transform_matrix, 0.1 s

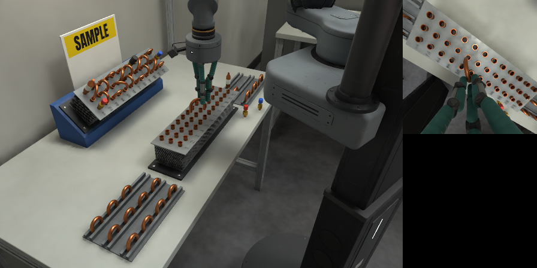R 394 154 170, 0 -1 -100, 98 21 0, 11. Base. Camera -292 692 678, 64 -49 -60, -61 -79 0
matrix: -0.207 0.978 0.002 0.394 0.978 0.207 -0.008 0.154 -0.008 0.000 -1.000 0.170; gripper: 0.011
base: 0.000 0.000 0.000

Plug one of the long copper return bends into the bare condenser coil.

matrix: -0.178 0.984 0.000 0.384 0.984 0.178 0.003 0.172 0.003 0.000 -1.000 0.164; gripper: 0.000
